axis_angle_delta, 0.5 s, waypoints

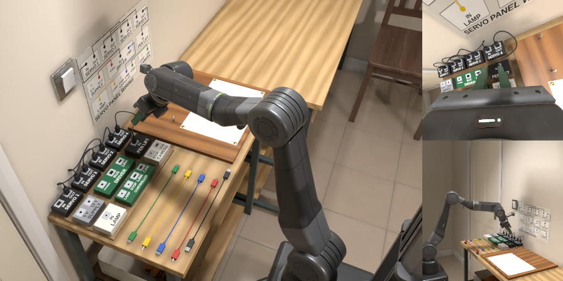R 680 -164 142, 55 14 -82, -18 -94 -28, 24. Base. Camera 99 615 1045, 27 -63 -72, -91 -40 1

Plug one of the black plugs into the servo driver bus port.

position: -12.1 8.7 -2.1; rotation: 0.73 0.49 -0.48 33.2; gripper: 2.1
base: 0.0 0.0 0.0
